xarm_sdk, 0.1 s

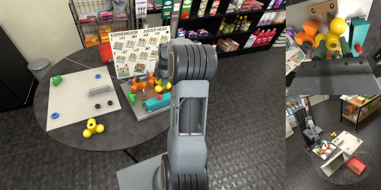R 521 -162 125, 0 1 -100, -100 -8 0, 40. Base. Head -20 49. Camera 13 140 665, 62 -23 -75, -34 -94 0
arm.set_servo_cartesian([520.8, -161.7, 125.4, 179.9, 0.5, -85.3])
arm.set_gripper_position(358)
base.move(0.0, 0.0, 0.0)
head.move(-20.1, 48.8)

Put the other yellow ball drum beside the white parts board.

arm.set_servo_cartesian([522.1, -163.8, 140.3, 180.3, 0.1, -85.3])
arm.set_gripper_position(270)
head.move(-20.3, 48.7)
